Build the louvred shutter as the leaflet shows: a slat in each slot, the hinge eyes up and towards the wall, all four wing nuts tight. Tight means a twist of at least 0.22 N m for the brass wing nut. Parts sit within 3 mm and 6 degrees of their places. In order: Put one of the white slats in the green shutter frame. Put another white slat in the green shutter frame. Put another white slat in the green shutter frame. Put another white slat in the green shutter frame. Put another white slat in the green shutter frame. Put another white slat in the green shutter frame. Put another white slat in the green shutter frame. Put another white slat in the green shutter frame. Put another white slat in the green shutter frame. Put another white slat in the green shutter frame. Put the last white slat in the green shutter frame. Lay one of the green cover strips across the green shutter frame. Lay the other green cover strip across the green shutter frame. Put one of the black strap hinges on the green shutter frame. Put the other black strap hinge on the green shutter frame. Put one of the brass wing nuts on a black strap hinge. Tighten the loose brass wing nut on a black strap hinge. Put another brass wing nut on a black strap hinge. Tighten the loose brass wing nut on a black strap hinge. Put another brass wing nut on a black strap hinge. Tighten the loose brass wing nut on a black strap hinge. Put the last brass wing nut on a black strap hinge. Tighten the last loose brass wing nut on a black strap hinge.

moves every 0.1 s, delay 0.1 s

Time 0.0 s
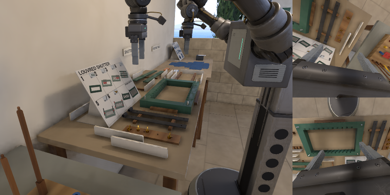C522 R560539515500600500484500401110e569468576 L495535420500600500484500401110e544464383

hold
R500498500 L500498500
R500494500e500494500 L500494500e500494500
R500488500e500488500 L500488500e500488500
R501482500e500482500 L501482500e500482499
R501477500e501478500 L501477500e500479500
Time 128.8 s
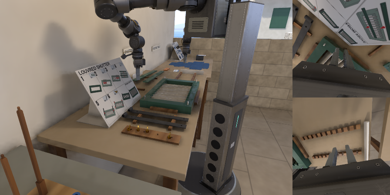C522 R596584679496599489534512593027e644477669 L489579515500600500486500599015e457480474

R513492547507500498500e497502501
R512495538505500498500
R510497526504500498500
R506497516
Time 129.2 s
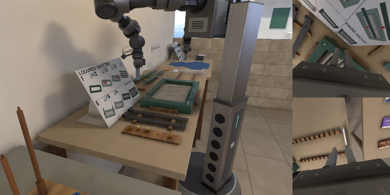C522 R602582699499600498534503594027e643477669 L489579515500600500486500599015e457480474

R502498508
hold
R500500500
hold
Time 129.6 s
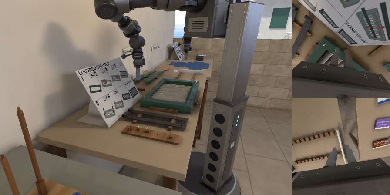C522 R603581703500600500534500594027e642477669 L489579515500600500486500599015e457480474

hold
hold
R508508496
R518517491
R529527485
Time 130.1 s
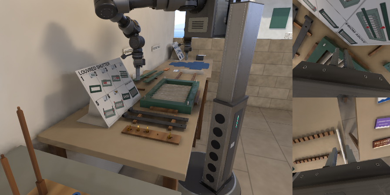C522 R605583702500600500534500594027e643477669 L489579515500600500486500599015e457480474

R535533482500501500500
R531537483
R522539487
R511539491
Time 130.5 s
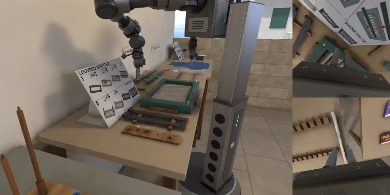C522 R617596696500600500535500594027e653484669 L490579515500600500486500599015e457480474

R503537495
R499529498
R500519500
R501509501
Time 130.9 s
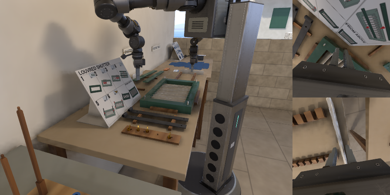C522 R619610694500600500535500594027e651494667 L489579515500600500486500599015e457480473

hold
hold
R499500499500500500473
hold
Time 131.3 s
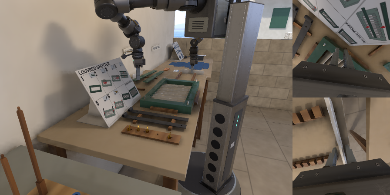C522 R619611694500600500535500594027e650496666 L489579515500600500486500599015e457480474

R500500500
hold
hold
hold
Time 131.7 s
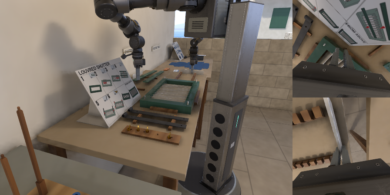C522 R619611694500600500535500594007e650496666 L489579515500600500486500599015e457480474

hold
hold
R499486500
R497474498500500501500
R490467485498500502500
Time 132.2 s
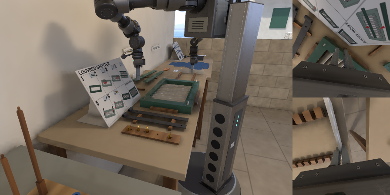C522 R619608694500600500535500594007e651495667 L489579516500600500486500599015e457480474

R484471468495500502500
R478479456493500503500
R476489449492500503500e501494501
R475495446491500504500e496499501
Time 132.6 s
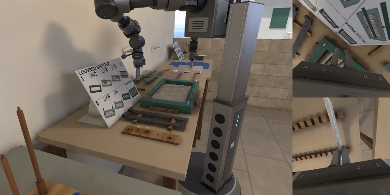C522 R612598681496600494535507593007e656487668 L489579515500600500486500599015e457480474

R474496445491500504500
R474496445491501504500
R475495445491501504500
R475494446491500504500
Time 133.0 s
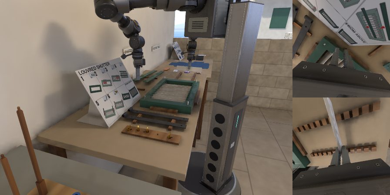C522 R602596659491598482535520592007e655487668 L489579515500600500486500599015e457480474

R475494446492500504500
R474494445492500504500
R473494446491500505500
R474494447491500505500e484510498
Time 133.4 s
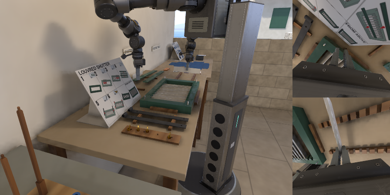C522 R592594637486595472533532589007e651491668 L489579515500600500486500599015e457480474

R475494447491500504500
R475493447492500504500
R474492445492500504500
R473492445492501504500
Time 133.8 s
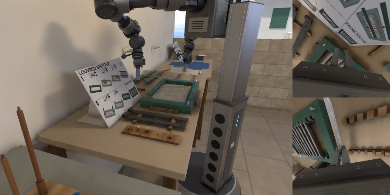C522 R581591616481590461532543584007e643496666 L489579515500600500486500599015e457480474

R474494445492501504500
R475498449492500504500e475520490
R478503454493500504500e476521488
R482510463495500503500e479521487
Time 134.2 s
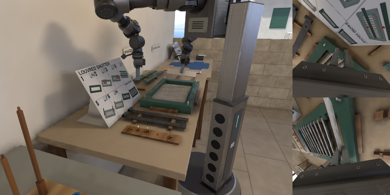C522 R571590594476584451529554579007e634503663 L489579515500600500486500599015e457480474

R487516473
R492516484
R496511491
R499506497
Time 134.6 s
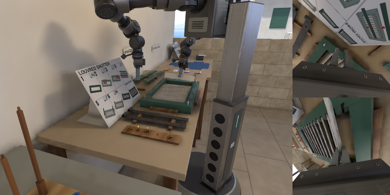C522 R566595584475582449529557577007e626511658 L489579515500600500486500599015e457480474

hold
hold
hold
R499504497
R498508494
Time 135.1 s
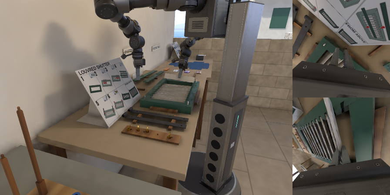C522 R566597584475582449528557577007e626513657 L489579515500600500486500599015e457480474

R499510493
R500509494499500500500
R500508495499498498500
R499507496499497496500
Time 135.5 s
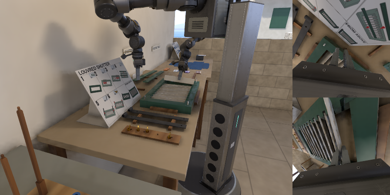C522 R566600581475582448529557577007e625516655 L489579515500600500486500599015e457480474

R498507496499498497500
R498506496499499498500
R500504497500499499500
hold
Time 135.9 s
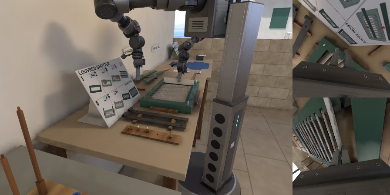C522 R565603579480582446529557577007e621517653 L489579515500600500486500599015e457480474

hold
hold
hold
R498507494
